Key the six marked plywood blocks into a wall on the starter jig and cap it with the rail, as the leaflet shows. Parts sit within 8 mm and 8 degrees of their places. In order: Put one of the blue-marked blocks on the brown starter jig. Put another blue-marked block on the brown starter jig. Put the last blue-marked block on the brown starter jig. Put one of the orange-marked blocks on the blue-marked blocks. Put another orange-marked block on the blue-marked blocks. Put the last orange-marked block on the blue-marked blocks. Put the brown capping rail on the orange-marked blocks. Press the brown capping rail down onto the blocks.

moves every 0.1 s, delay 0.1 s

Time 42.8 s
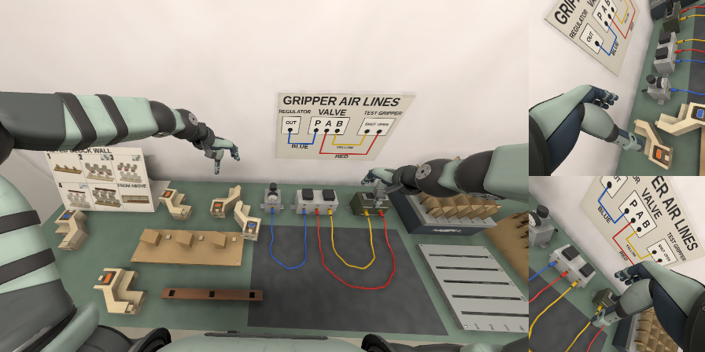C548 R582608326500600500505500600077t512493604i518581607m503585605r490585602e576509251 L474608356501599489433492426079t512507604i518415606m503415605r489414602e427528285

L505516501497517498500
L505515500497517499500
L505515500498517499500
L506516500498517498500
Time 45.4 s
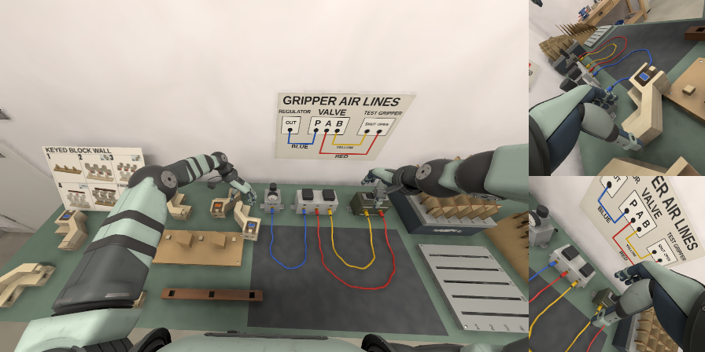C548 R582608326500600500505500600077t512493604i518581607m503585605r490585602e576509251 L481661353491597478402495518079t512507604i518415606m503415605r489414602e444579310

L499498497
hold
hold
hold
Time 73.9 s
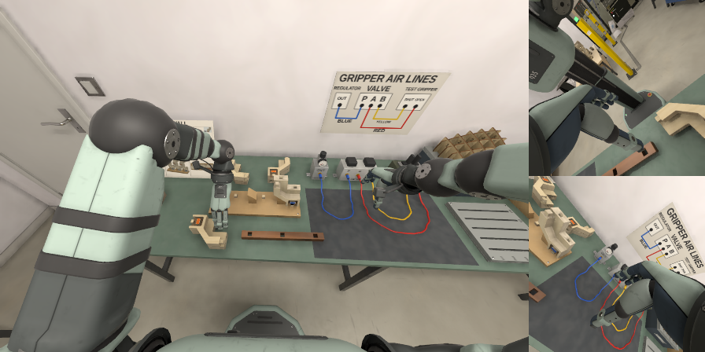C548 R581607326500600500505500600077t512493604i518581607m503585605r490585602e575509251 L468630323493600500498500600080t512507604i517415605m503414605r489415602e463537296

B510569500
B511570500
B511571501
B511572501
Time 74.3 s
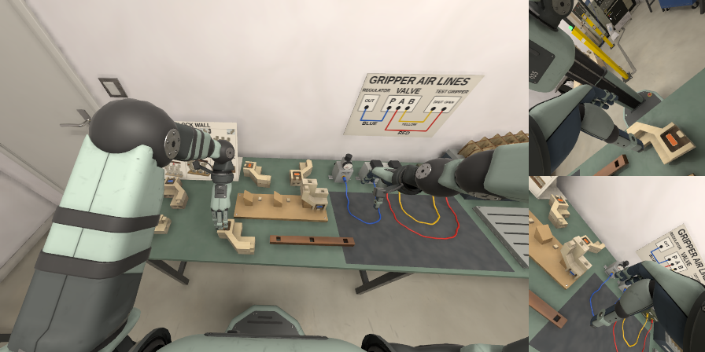C548 R582607326500600500505500600077t512493604i518581607m503585605r490585602e576509251 L469630323493600500498500600080t512507604i517415605m503414605r489415602e464537296

L499500499 B510572500
B510570500
B510568501
B510564501
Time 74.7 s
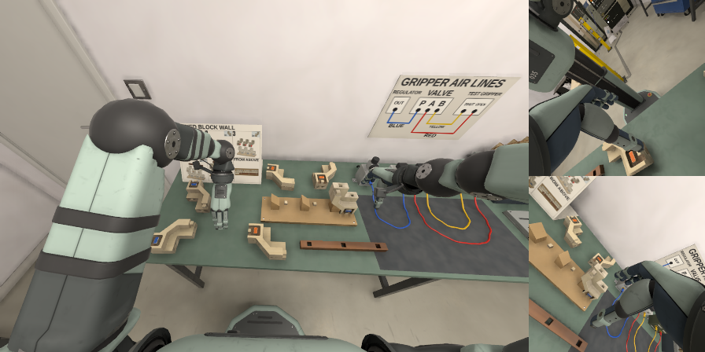C548 R582607326500600500505500600077t512493604i518581607m503585605r490585602e576509251 L469630323493600500498500600080t512507604i517415605m503414605r489415602e465537296

B509560500
B508556500
B508551500
B507545500
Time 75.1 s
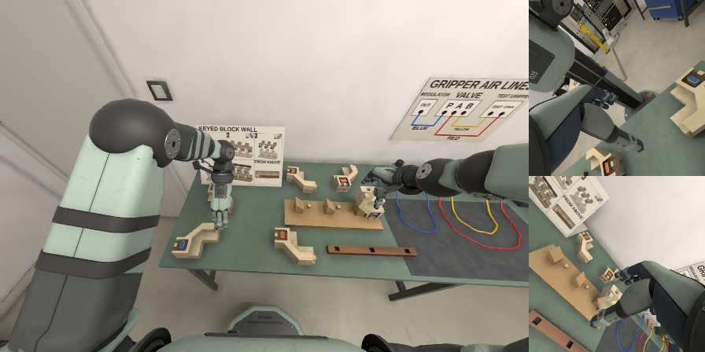C548 R582607326500600500505500600077t512493604i518581607m503585605r490585602e576509250 L469630323493600500498500600080t512507604i517415605m503414605r489415602e465537296

B506539500
B505532501
B504524501
B502516500
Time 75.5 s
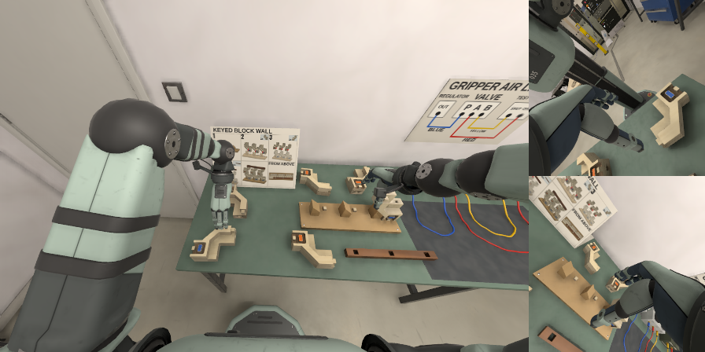C548 R582607326500600500505500600077t512493604i518581607m503585605r490585602e577509250 L469630323493600500498500600080t512507604i517415605m503414605r489415602e466537296

B501509500
hold
hold
hold
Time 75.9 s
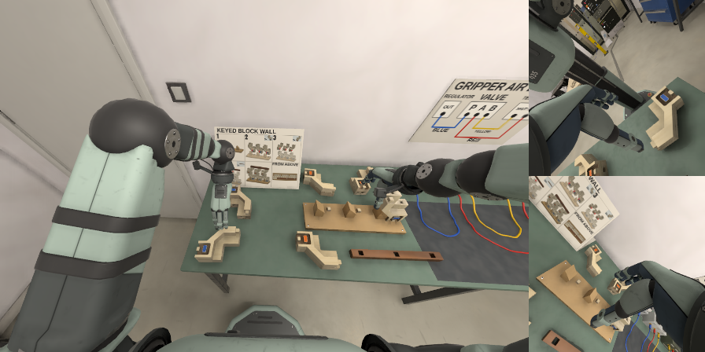C548 R582607326500600500505500600077t512493604i518581607m503585605r490585602e576509251 L469630323493600500498500600080t512507604i517415605m503414605r489415602e464537296

hold
hold
hold
hold
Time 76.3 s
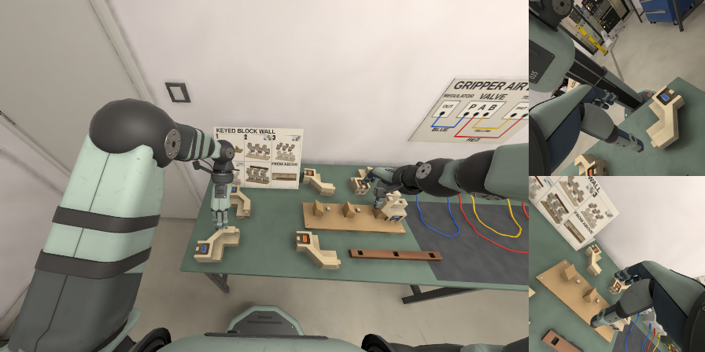C548 R582607326500600500505500600077t512493604i518581607m503585605r490585602e576509250 L469630323493600500498500600080t512507604i517415605m503414605r489415602e464537296

hold
hold
L500504499
L499510500500501500500
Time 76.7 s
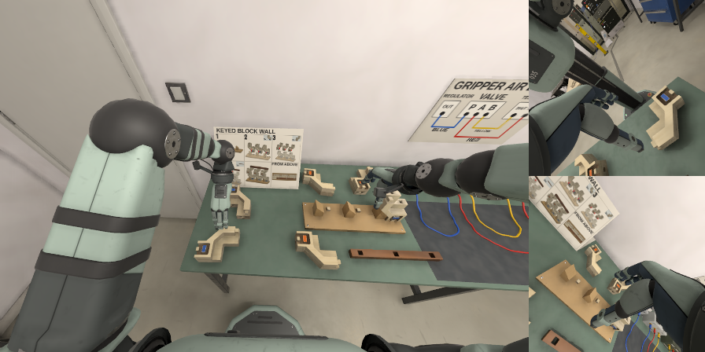C548 R582607326500600500505500600077t512493604i518581607m503585605r490585602e576509251 L469631323493600500498500600080t512507604i517415605m503414605r489415602e464538296

L499518500
L500524501500501500500
L500529501500502500500
L500532500
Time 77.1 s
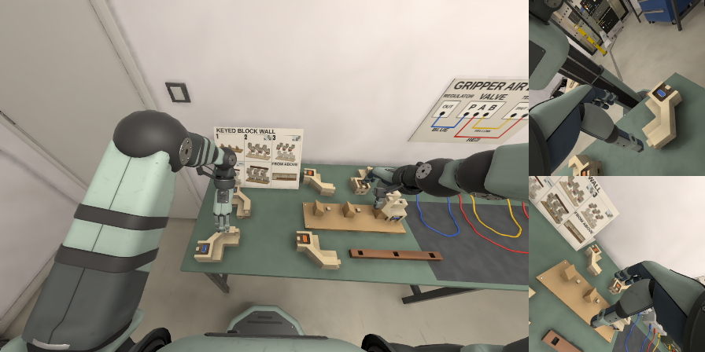C548 R582607326500600500505500600077t512493604i518581607m503585605r490585602e576509251 L469640323493600499500501600080t512507604i517415605m503414605r489415602e467544300

L499534500
L498534500501501500500
L497533500
L497531499
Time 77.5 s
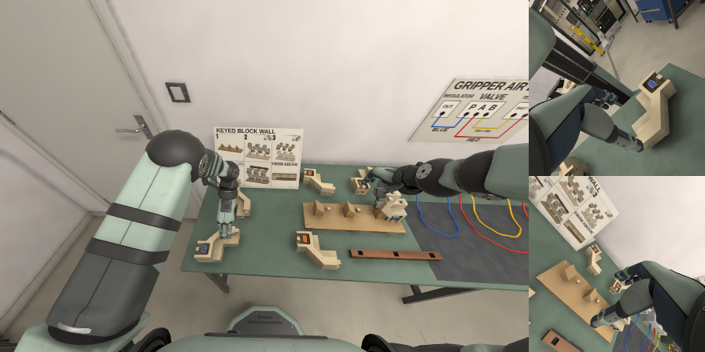C548 R582607326500600500505500600077t512493604i518581607m503585605r490585602e576509250 L469655324493600500501500600080t512507604i517415605m503414605r489415602e469555304

L497527499
L497522499
L498516499
L499510499
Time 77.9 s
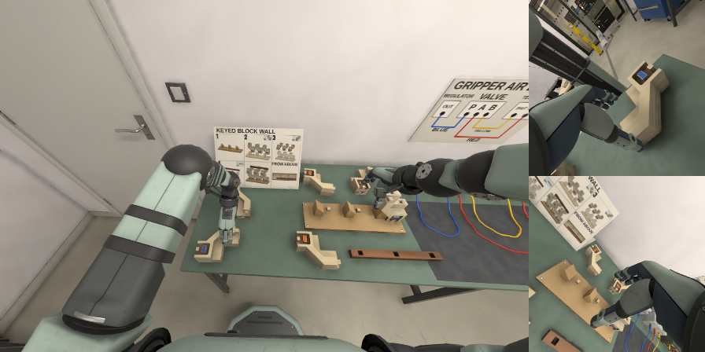C548 R582607326500600500505500600077t512493604i518581607m503585605r490585602e576509250 L468665324493600500501500600080t512507604i517415605m503414605r489415602e469563306

L499505498
hold
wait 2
L499501499
L499503499
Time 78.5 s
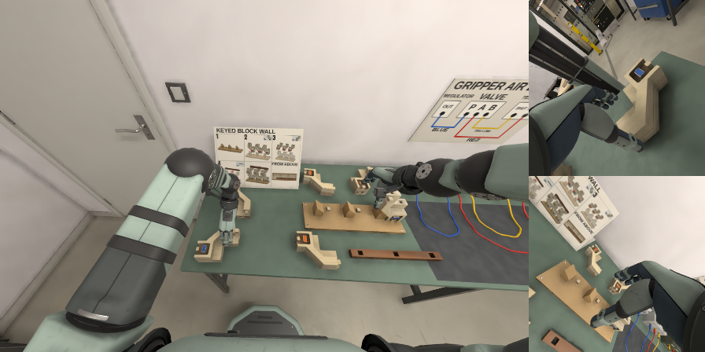C548 R582607326500600500505500600077t512493604i518581607m503585605r490585602e576509250 L468666324493600500501500600080t512507604i517415605m503414605r489415602e469564306

L500506499
L500508499
L499509499
L498510499
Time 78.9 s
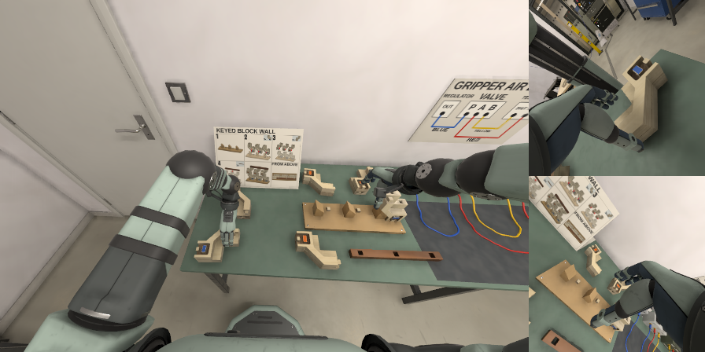C548 R582607326500600500505500600077t512493604i518581607m503585605r490585602e576509250 L468669324493600500501500600080t512507604i517415605m503414605r489415602e469567307

L499511498
L499510499
L498510499
L498511499
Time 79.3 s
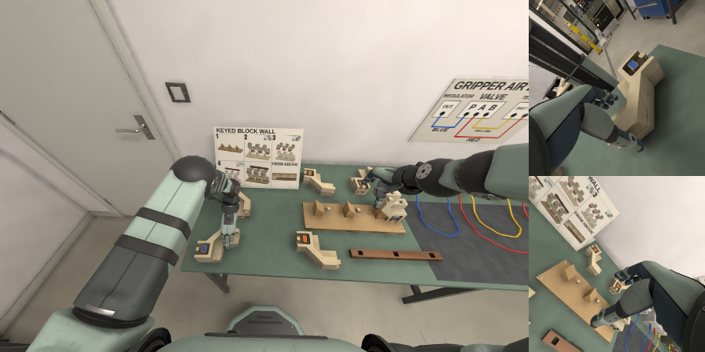C548 R582607326500600500505500600077t512493604i518581607m503585605r490585602e576509250 L468674324493600500501500600080t512507604i517415605m503414605r489415602e469571307

L498510498
L499508498
L499506499
L500505499
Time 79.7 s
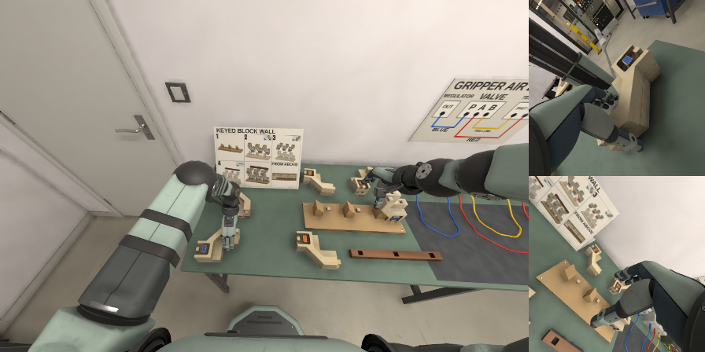C548 R582607326500600500505500600077t512493604i518581607m503585605r490585602e576509250 L467678324493600500501500600080t512507604i517415605m503414605r489415602e468575308

hold
hold
hold
L499499499t500495500i500501500m500504500r500503500
Lt500494500i500503500m500505500r500504500
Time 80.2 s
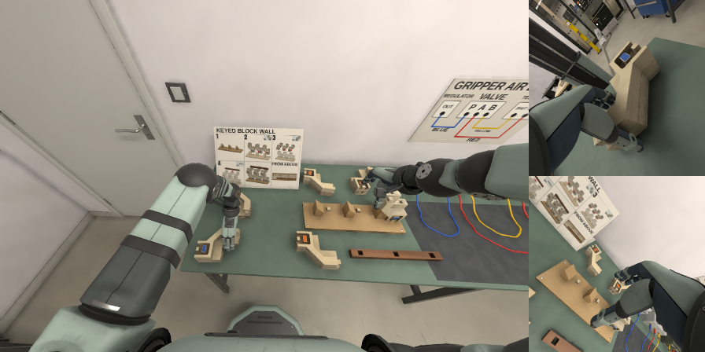C548 R582607326500600500505500600077t512493604i518581607m503585605r490585602e576509250 L467679324493600500501500600078t513506604i517415606m503415605r489415602e468576308

Lt500494500m500505500r500504500
Lt500495500i500504500m500505500r500504500
Lt500494500i500504500m500505500r500504500
Lt500494500i500504500m500505500r500504500
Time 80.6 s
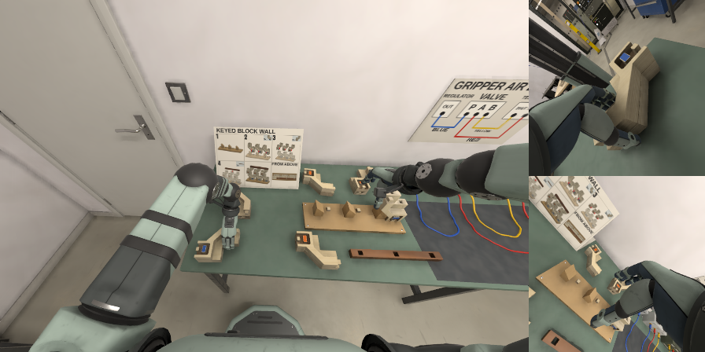C548 R582607326500600500505500600077t512493604i518581607m503585605r490585602e576509250 L467679324493600500501500600065t513498604i517420606m503422605r489421602e468576308

Lt500494500i500503500m500505500r500504500
Lt500494500i500503500m500505500r500504500
Lt500499500i500503500m500501500r500504500
Li500503500r500504500
Li500503500r500499500
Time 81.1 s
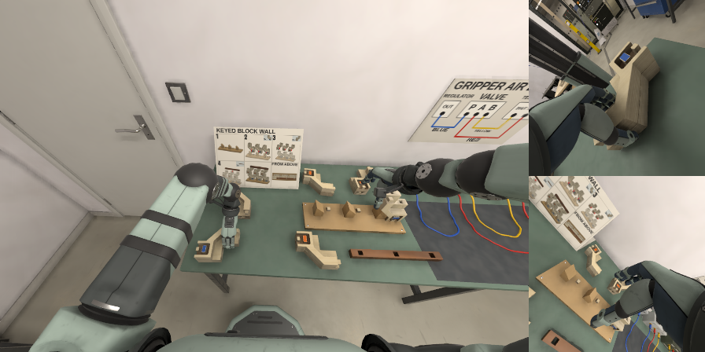C548 R582607326500600500505500600077t512493604i518581607m503585605r490585602e576509250 L467679324493600500501500600058t513496604i517425606m503425605r489425602e468576308

Li500504500
Lt500491500i500503500m500502500r500501500
Lt501474497i500512500m500507499r500503500
Lt503460490i500521498m500512498r500505500
Lt504457488i500524497m500514498r500506500
Lt504457487i500526496m500515498
Lm500516498r501507500
hold
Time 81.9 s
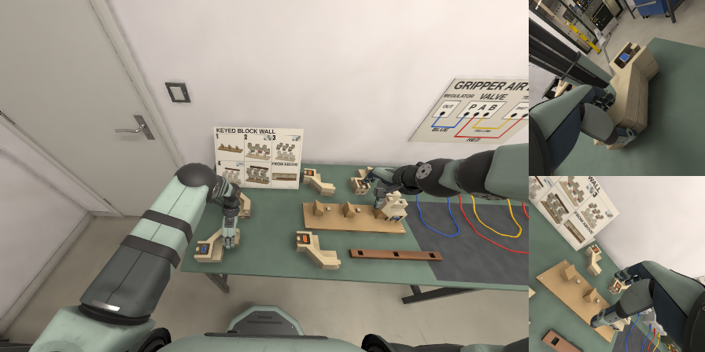C548 R582607326500600500505500600077t512493604i518581607m503585605r490585602e576509250 L467679324493600500501500600054t513493605i518427605m503426605r490426602e468575308

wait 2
L499499499
L499497499
L499496499
L499494499
L499493499
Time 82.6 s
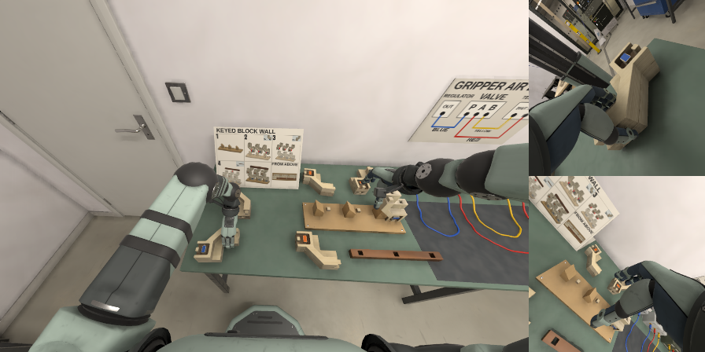C548 R582607326500600500505500600077t512493604i518581607m503585605r490585602e576509250 L467678324493600500501500600053t513493605i518426605m503426605r490426602e468574307

L500492499
L500492499
L500493499
L500494499
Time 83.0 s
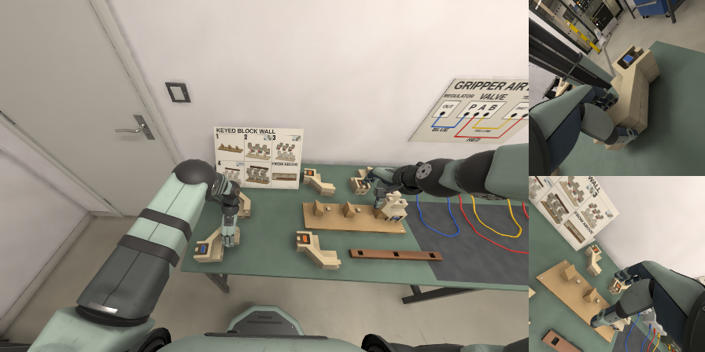C548 R582607326500600500505500600077t512493604i518581607m503585605r490585602e576509250 L467675324493600501501499600053t514493605i518427605m503426605r490426602e469572307

hold
hold
L499498498
Lt502457486i499525496m501515497
